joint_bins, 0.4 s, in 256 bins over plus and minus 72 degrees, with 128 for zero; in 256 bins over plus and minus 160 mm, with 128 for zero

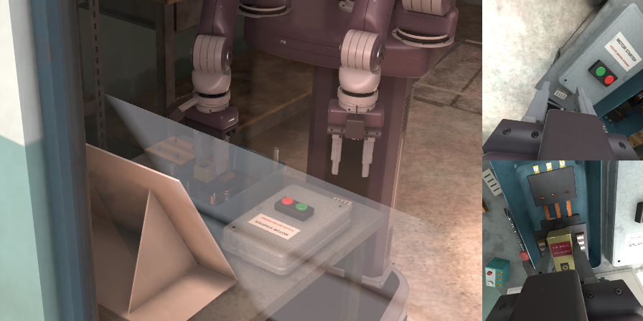R joints -14 37 39 66 0 38 -155, 502 -82 102, 0 0 -100, 20 98 0, 34. L joints -1 37 11 103 0 28 20, 459 183 145, 0 0 -100, 32 -95 0, 43. Torso joints 712. Base. Camera 1707 577 827, -79 -39 -46, -45 89 2

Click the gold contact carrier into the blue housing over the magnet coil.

128 132 128 126 128 126 128 66 128 128 128 128 128 128 128 117 128 128 128 128
